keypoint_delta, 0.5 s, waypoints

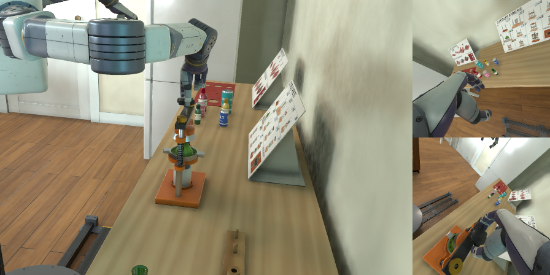R -34 338 1105, 0 100 0, -10 0 99, 48, tips 15 14 125, 23 80 126, 6 76 125, -10 41 66, -21 39 59. L -293 254 1604, 0 100 1, -90 0 -43, 52, tips 15 -13 124, 24 -80 125, 7 -80 125, -10 -40 66, -21 -39 60. Base. Camera 636, 2 38 93, 100 -7 0

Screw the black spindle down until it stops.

R499500500461500515543500485t500499500i500489500m500498500r500500499l500500500 L500500501495500496503501500t500500500i500500500m500500500r500500500l500500500 B500500500
